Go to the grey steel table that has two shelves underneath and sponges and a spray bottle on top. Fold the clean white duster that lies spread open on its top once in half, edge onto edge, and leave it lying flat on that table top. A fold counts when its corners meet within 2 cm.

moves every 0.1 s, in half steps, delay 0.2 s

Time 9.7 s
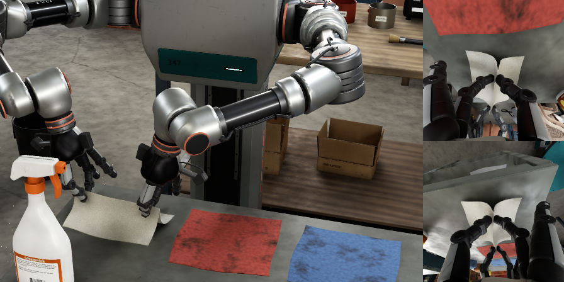C527 R430689576526596490537499593000t500488646i523584643m500506648r477584643e363622645 L466689562475596511463500407000t500512646i523412640m500495648r477412640e560624578

R530460579t500510496i500505497m500485493r500505497 L532460578t500490496i500500499m500514494r500500499
R532480587t500511495m500483492e483476529 L535478588t500488495i500503502m500516492r500503502
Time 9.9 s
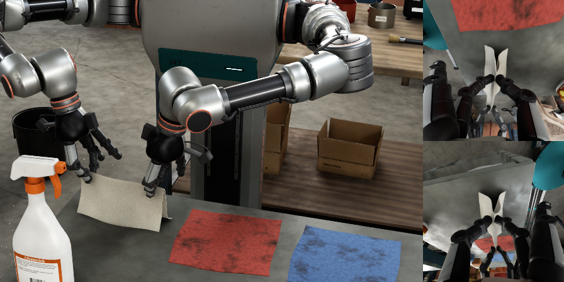C527 R433682583526596490537500593000t500489646i523585642m500507648r477585642e361618648 L469683569475596510463500407000t500512646i523413641m500495648r477413641e565619578

R535492588t500512495i500503498m500482491r500503498 L535492590i500506503m500517492r500506503
R535502588t500513494m500480490 L537502588t500487494i500506503m500519490r500506503
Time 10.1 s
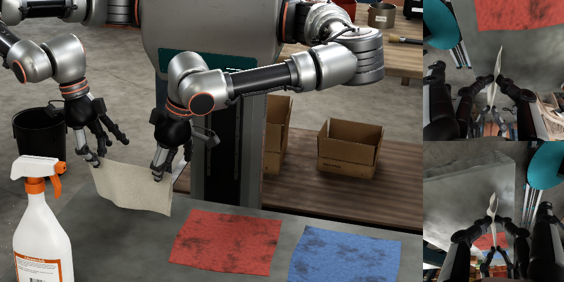C527 R437680592526596490537500593000t500489646i523588641m500507648r477588641e359615652 L473680578475596510463500407000t500512646i523413641m500495648r477413641e570617579

R535510588t500514494m500479490 L537510588t500486494e529486507
R530520577i500499500r500499500 L529520575i500504502r500504502
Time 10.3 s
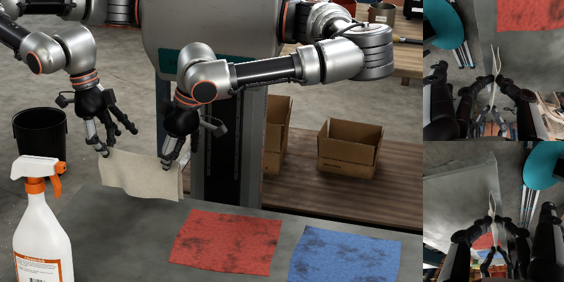C527 R441680602526596490537500593000t500489646i523589640m500507648r477589640e358614654 L476680588474596510463500407000t500512646i523417643m500495648r477417643e574615579

R523530558i500498501r500498501 L523532558i500504502r500504502
R513540534t500513494i500497501r500497501 L515542533
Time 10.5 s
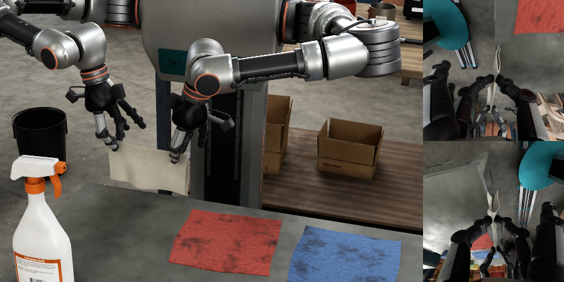C527 R444682611526596490537500593000t500489646i523588640m500507648r477588640e357614656 L480682596475596510463500407000t500512646i523419644m500495648r477419644e576614580

R503548514i500496502r500496502 L507546513t500488495m500517492
R501538504i500495502r500495502 L502536501t500487494m500519490
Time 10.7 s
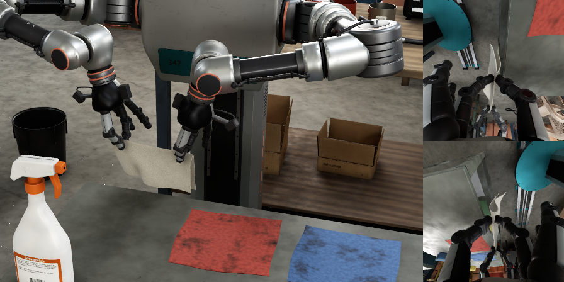C527 R446687615526596490537500593000t500489646i523586641m500507648r477586641e357616655 L482687601475596511463500407000t500511646i523422645m500495648r477422645e577616580

Ri500495503r500495503 L502518500
R498502500i500495502r500495502
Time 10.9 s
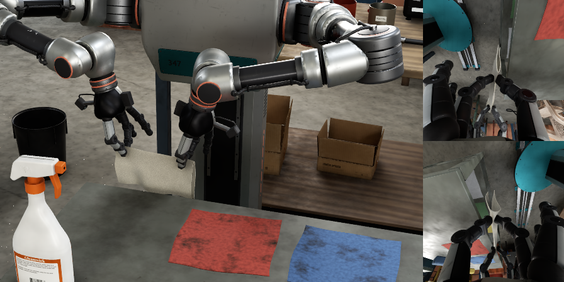C527 R446690615526596491537499593000t500490645i523584642m500507648r477584642e357618655 L482690601475596511463501407000t500512646i523422645m500495648r477422645e577618580

Ri500495502r500495502
Ri500497501r500497501
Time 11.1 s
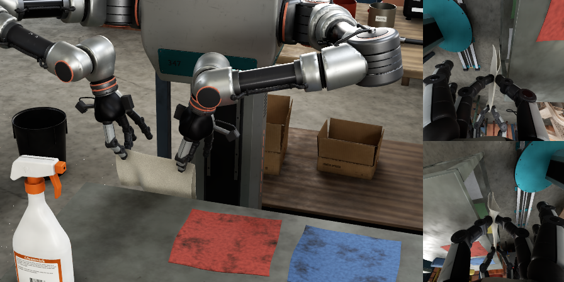C527 R446690615526596491537499593000t500490645i523581644m500507648r477581644e357618655 L482691601475596511463501407000t500511646i523422645m500495648r477422645e576618580

R496502493 L498502490
R489504474499500502500e503496495 L489502474498500500500
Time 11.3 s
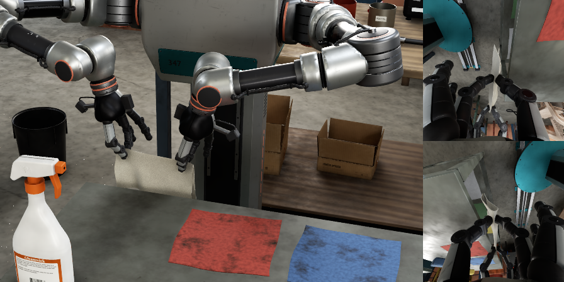C527 R446690615526596491537499593000t500490645i523578645m500507649r477578645e357618655 L482691601475596511463501407000t500511646i523422645m500495648r477422645e576618580

R480506454m500479489e506498492 L482504453
R473508435e502506493 L475508432
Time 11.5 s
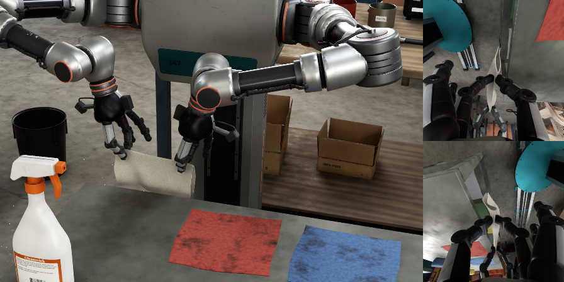C527 R445691611525596490537500593000t500490645i523578645m500507649r477578645e357618654 L480691598475596510462500407000t500511646i523422645m500495648r477422645e576619579

R468512422500502500500e507512488 L470510421
R465516418 L469514417
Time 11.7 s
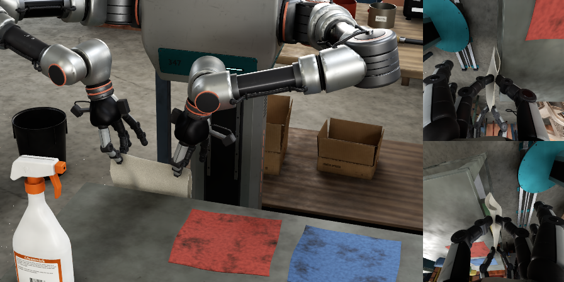C527 R443691606525596490537500593000t500490645i523578645m500507649r477578645e358619653 L478691592475596510462500407000t500511646i523422645m500495648r477422645e574620579

R465520418 L468520415
R467528418 L469530417m500520490
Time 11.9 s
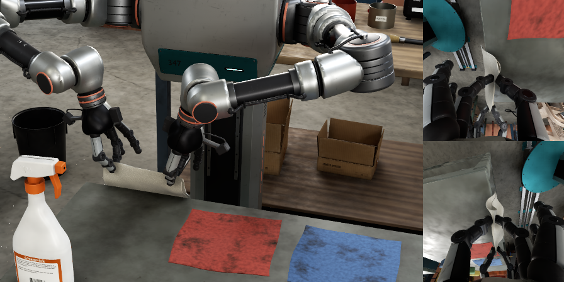C527 R439693597525596490537499593000t500490645i523578645m500507649r477578645e359620651 L474693583475596511462501407000t500511645i523422645m500495648r477422645e571622578

R468532422 L472534421
R471530435 L477530434
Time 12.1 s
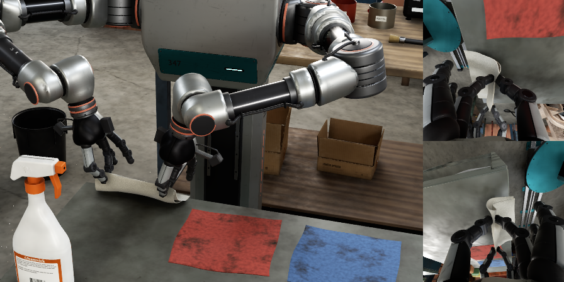C527 R436696589525596491537499593000t500490645i523578645m500507649r477578645e361623649 L471696575475596511462501407000t500511645i523422645m500494648r477422645e567626578

R478522452 L481522451
R486514469 L487514466
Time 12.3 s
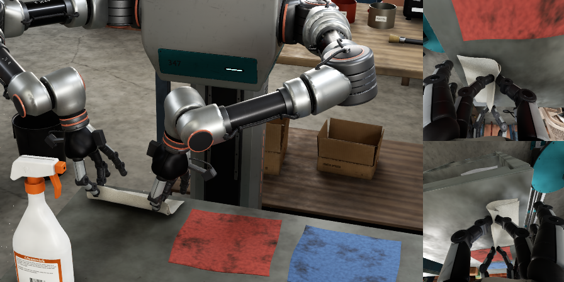C527 R433699581525596491537499593000t500490645i523578645m500507649r477578645e362626646 L468699567475596511462501407000t500511645i523422645m500494648r477422645e563629577

R489508480 L494508477
R493506489
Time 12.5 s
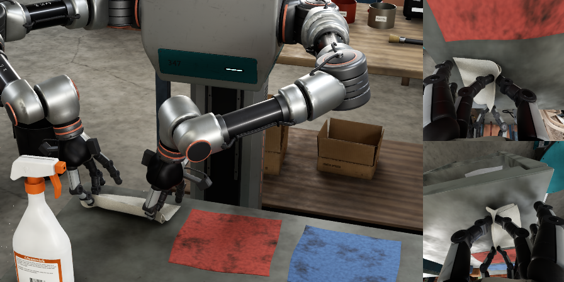C527 R431700578525596490537499593000t500490645i523578645m500507649r477578645e364627645 L466700564475596511462501407000t500511645i523422645m500494648r477422645e560630577

L501502496
hold
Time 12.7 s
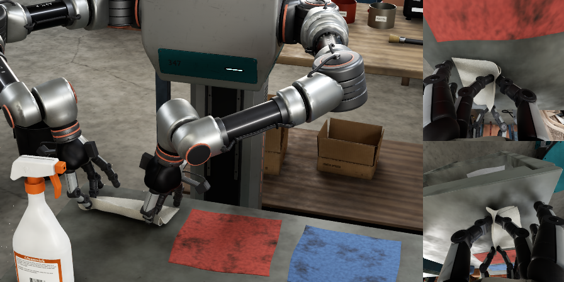C527 R431701576525596490537500593000t500490645i523578645m500507649r477578645e364627644 L466701562475596511462500407000t500511645i523422645m500494648r477422645e560631577

hold
R495502497t500511496i500501500m500481490r500501500 L501502496t500489495i500499499m500518491r500499499
R495502495t500498499i500508496m500496495r500508496 L500504494500498500500t500501498i500492496m500503496r500492496
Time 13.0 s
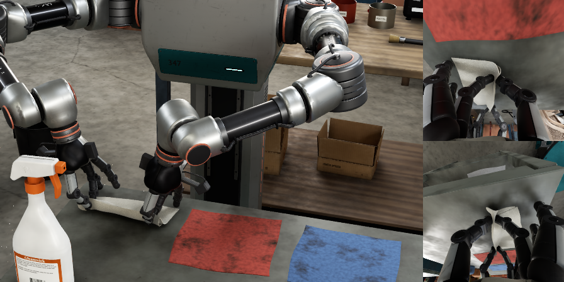C527 R431701576525596490537500593000t500490645i523578645m500507649r477578645e364627644 L466701562475596510463500407000t500511645i523422645m500494648r477422645e560631577

R494500493500498500500t500478501i500517491m500520499r500517491 L499500490t500521500i500486492m500479499r500486492
R493494489t500469500i500518489m500533498r500518489 L497494488t500531500i500482489m500466499r500482489
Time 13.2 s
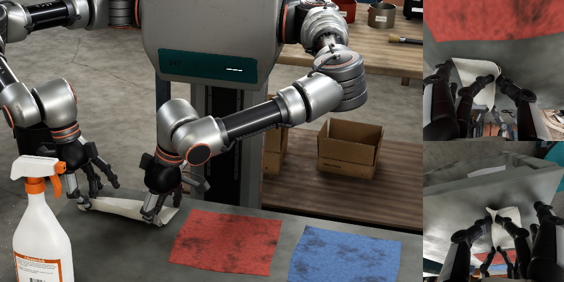C527 R431701576525596490537500593000t500490645i523579645m500507649r477579645e364628644 L466701562474596510463500407000t500511645i523422645m500494648r477422645e560631577

R494486485t500470499i500516488m500536499r500516488 L492486485t500529500i500484489m500466500r500484489
R495482481t500481499i500509492m500521499r500509492 L491482482i500487490r500487490
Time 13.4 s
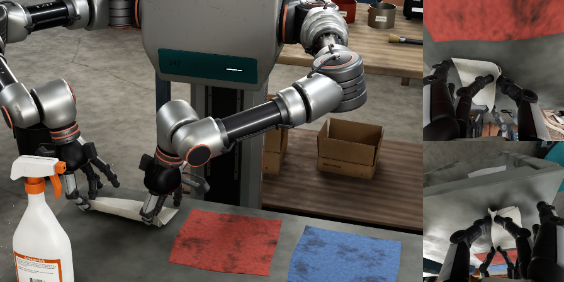C527 R430701575525596490537500593015t500481646i523590639m500514647r477590639e364628644 L466701561474596510463500407015t500519645i523413640m500487647r477413640e559631577

R496484474i500508493m500508499r500508493 L488486478t500509499m500491499
R494490468m500501500 L483492475i500496497
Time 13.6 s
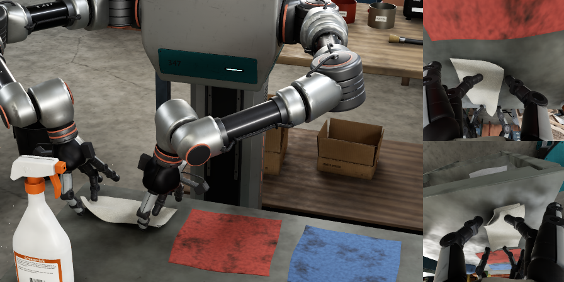C527 R429699574525596490537500593057t500463645i523596635m500538647r477596635e365627643 L465699559474596510463500407056t500537646i523403634m500464647r477403634e558630577

R494502467i500504496r500504496 L481502472t500501500
R494512468i500503498r500503498e516500483 L482510471
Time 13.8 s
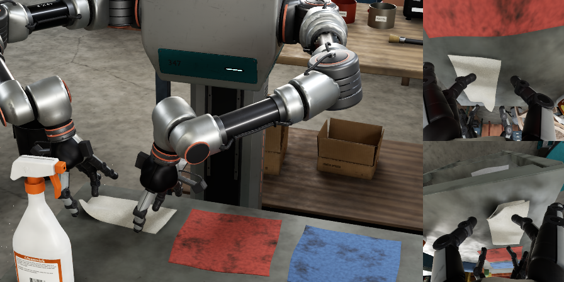C527 R429697571526596490536500593065t500458645i523599632m500541646r477599632e366627642 L464698557474596510463500407065t500542645i523398630m500459646r477398630e555630578

R497520472i500502498r500502498e513506486 L484520477e474510503
R498524478 L487524483
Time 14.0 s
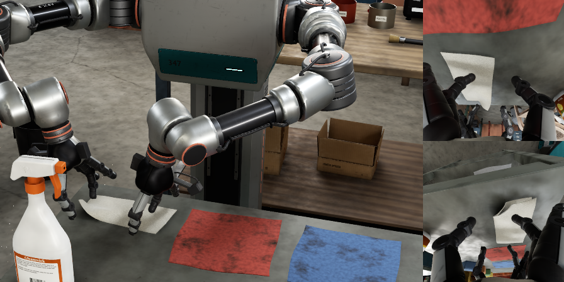C527 R428698567526596490536500593066t500458645i523601631m500541646r477601631e368627640 L461698554475596511463501407066t500543645i523397629m500459646r477398629e552632578

R497522486i500501499r500501499 L493522487
R496516493 L498516492
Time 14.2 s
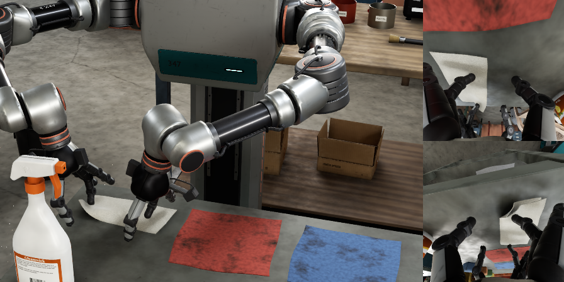C527 R428700564526596490536500593066t500457645i523602630m500541646r477602630e370629638 L460700551475596511463501407066t500543645i523397629m500459646r477398629e549633578

L499506496
R500504498 L500504498m500502501
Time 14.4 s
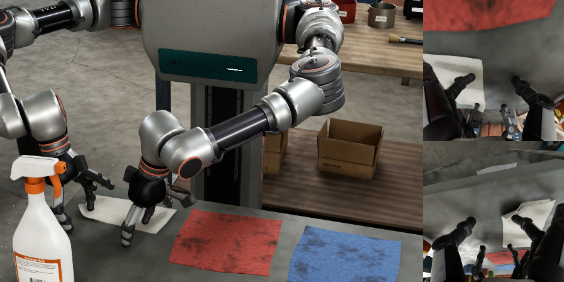C527 R427702563526596490537500593067t500457645i523603629m500542646r477603629e370630638 L459702550474596511463500407067t500543645i523397629m500458646r477398629e549634578

R500492498 L500492498
R500474498m500498501 L500474500
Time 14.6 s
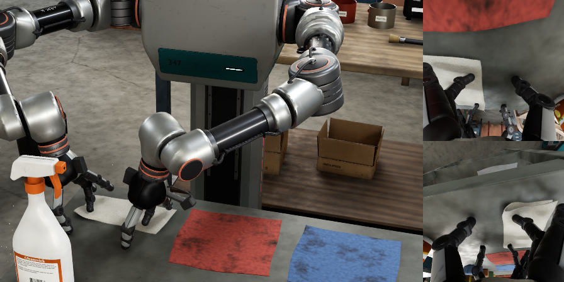C527 R428702563526596490537500593067t500457645i523603629m500542646r477603629e370630638 L459702550474596511463500407067t500543645i523397629m500457646r477398629e548634578

R499446502 L502446501
R496422507 L507422502
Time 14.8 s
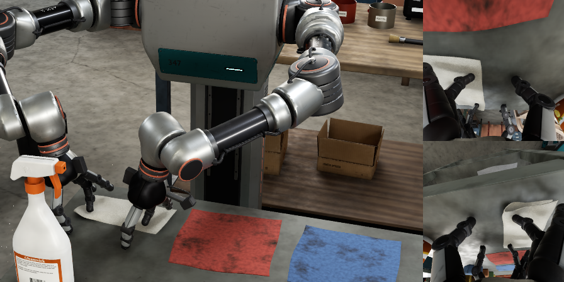C527 R427701562526596490537500593067t500457645i523603629m500542646r477603629e370629638 L459701550475596511463500407066t500543645i523397629m500459647r477398629e549632578

R495408512 L512408505
R497408511 L512406505
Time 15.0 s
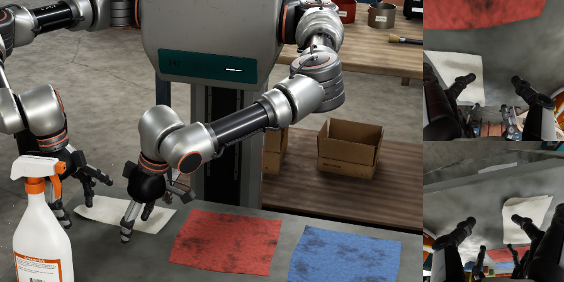C527 R427694563525596490537500593066t500457645i523603629m500541647r477603629e369625639 L459694550474596510463500407066t500543645i523397629m500459647r477397629e550628578

R499418511m500501500 L509418504
R498436509 L508436506
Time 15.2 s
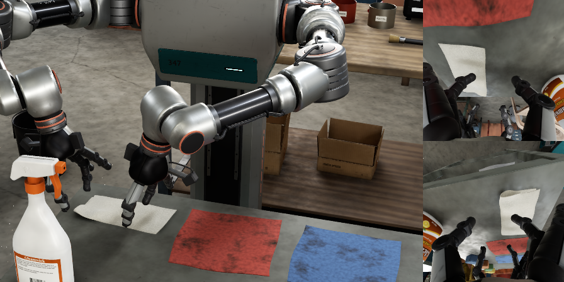C527 R427684564525596490537500593065t500457645i523603629m500540647r477603629e368620641 L461684551474596510464500407066t500543645i523397629m500459647r477397629e552622578

R499464504 L503464505
hold
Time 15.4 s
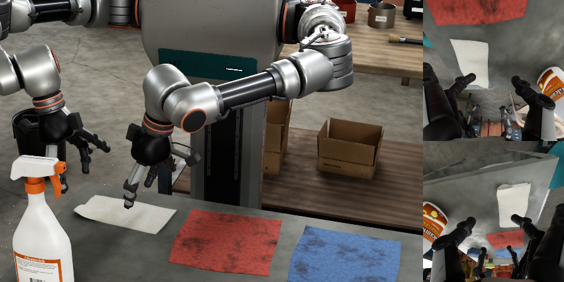C527 R426675565525596490537501593066t500457645i523603629m500541647r477603629e367617642 L462675551474596510463500407066t500543645i523397629m500459647r477397629e553618578

hold
hold
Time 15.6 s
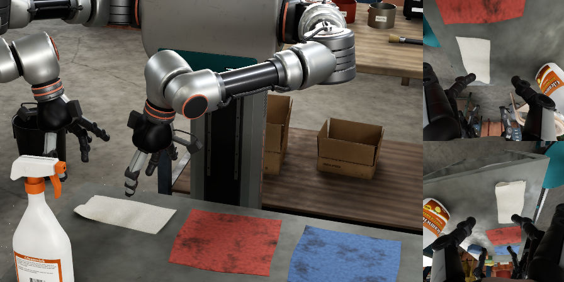C527 R426672566525596490537500593066t500457645i523603629m500541647r477603629e367616642 L462672552474596510463500407066t500543645i523397629m500459647r477397629e553618578

hold
hold
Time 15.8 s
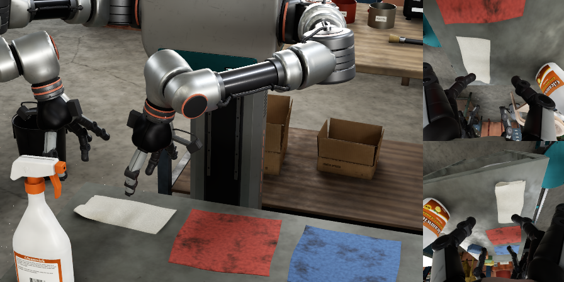C527 R426673565525596490537500593066t500457645i523603629m500541647r477603629e367616642 L462673551474596510463500407066t500543645i523397629m500459647r477397629e553618578

R493526498
R486554493e496518501
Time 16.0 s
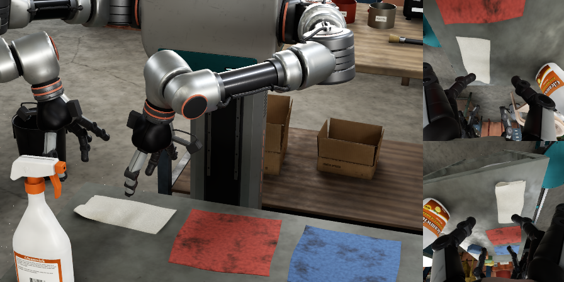C527 R426673566525596490537500593066t500457645i523603629m500541647r477603629e367616642 L462672552474596510463500407066t500543645i523397629m500459647r477397629e553618578

R485574489
R489584490
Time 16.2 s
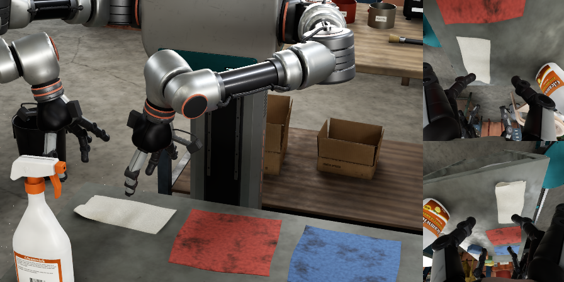C527 R425676565525596490537500593066t500457645i523603629m500541647r477603629e367618642 L462672552474596510463500407066t500543645i523397629m500459647r477397629e553618578

R491582490
R491574490
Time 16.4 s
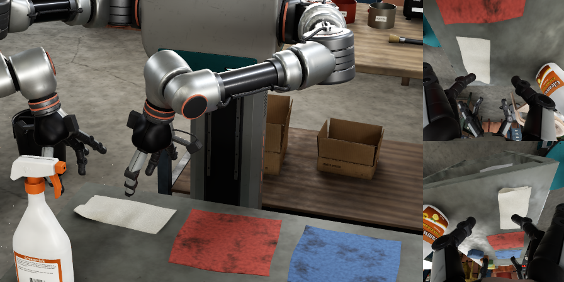C527 R424685564525596490536500593066t500457645i523603629m500541647r477603629e367622641 L462673551474596510463500407066t500543645i523397629m500459647r477397629e553618578

R494558491
R496540493
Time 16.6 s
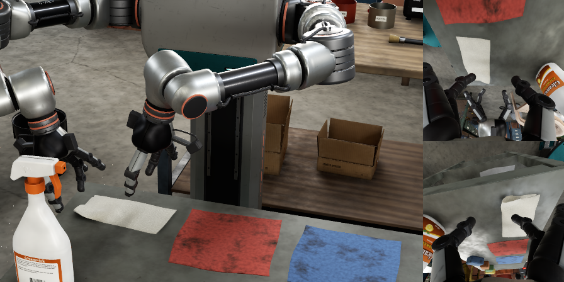C527 R423694563526596490537500593066t500457645i523603629m500541647r477603629e368627640 L462673551474596510463500407066t500543645i523397629m500459647r477397629e553618578

R498526492
R499518494
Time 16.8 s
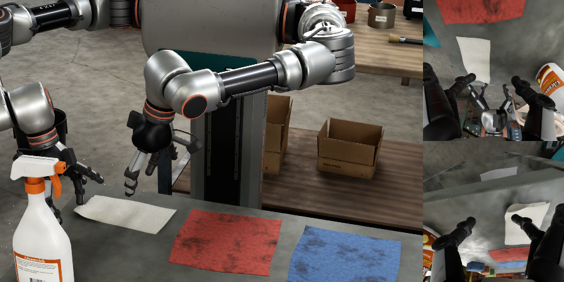C527 R422699562526596490536500593066t500457645i523603629m500541647r477603629e369629639 L462673551474596510463500407066t500543645i523397629m500459647r477397629e553618578

R499510496
R500502498
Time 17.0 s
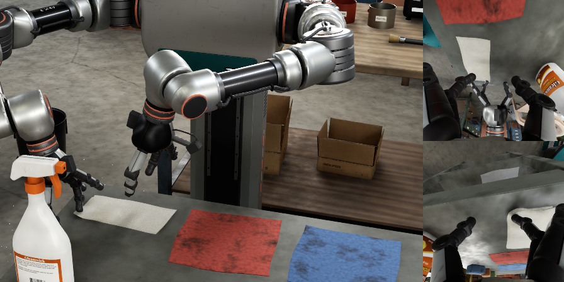C527 R422702561525596490537500593066t500457645i523603629m500541647r477603629e369631639 L462673551474596510463500407066t500543645i523397629m500459647r477397629e553618578

R500490500m500499500
R500472500
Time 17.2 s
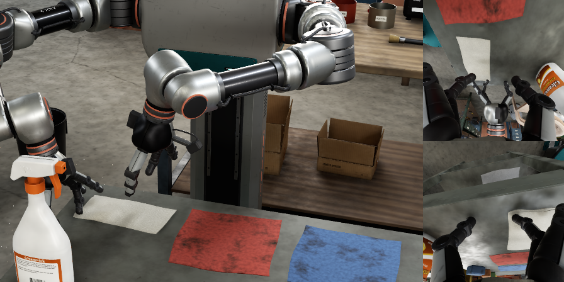C527 R422702561526596490536500593067t500457645i523603629m500542647r477603629e369631639 L462672552474596510463500407066t500543645i523397629m500459647r477397629e553618578

R501444504
R504422509
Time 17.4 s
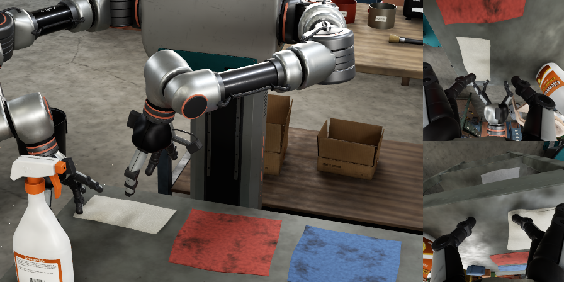C527 R422701561525596490537500593067t500457645i523603629m500542647r477603629e369629639 L462673551474596510463500407066t500543645i523397629m500459647r477397629e553618578

R509410512
R512408515
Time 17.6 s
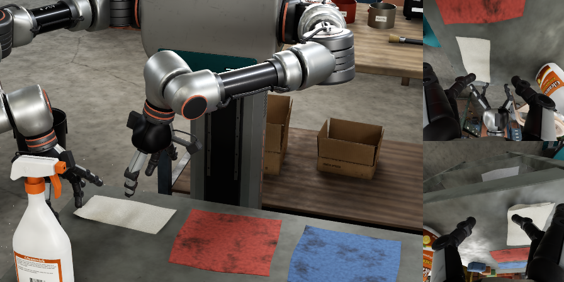C527 R422694561525596490537500593066t500457645i523603629m500541647r477603629e368625640 L462673551474596510463500407066t500543645i523397629m500459647r477397629e553618578

R510420516
R510436516e498462509
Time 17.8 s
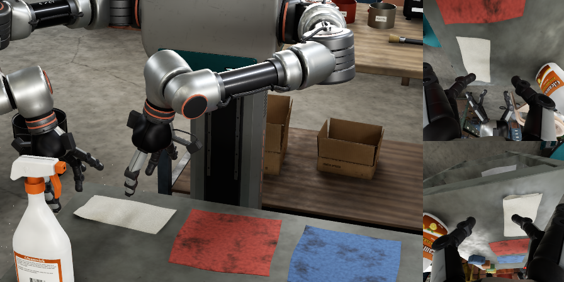C527 R423684563525596490537500593066t500457645i523603629m500541647r477603629e367620641 L462673552474596510463500407066t500543645i523397629m500459647r477397629e553618578

R506464509
hold
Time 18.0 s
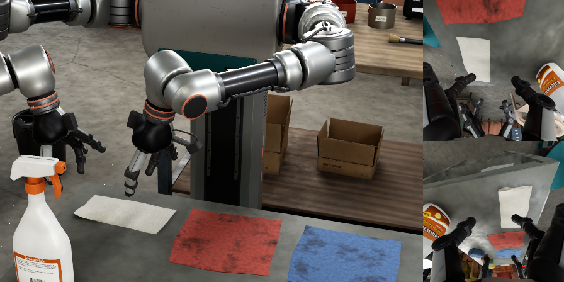C527 R424675565525596489537501593066t500457645i523603629m500541647r477603629e367616642 L462673551474596510463500407066t500543645i523397629m500459647r477397629e553618578

R500502500
hold
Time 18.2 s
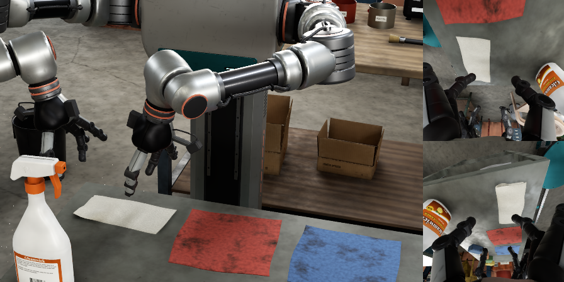C527 R425672566525596490537500593066t500457645i523603629m500541647r477603629e367615642 L462672552474596510463500407066t500543645i523397629m500459647r477397629e553618578

hold
hold
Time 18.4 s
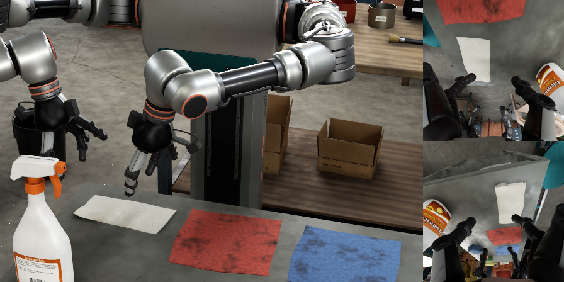C527 R425673566525596490537500593066t500457645i523603629m500541647r477603629e367615643 L462673551474596510463500407066t500543645i523397629m500459647r477397629e553618578

hold
hold
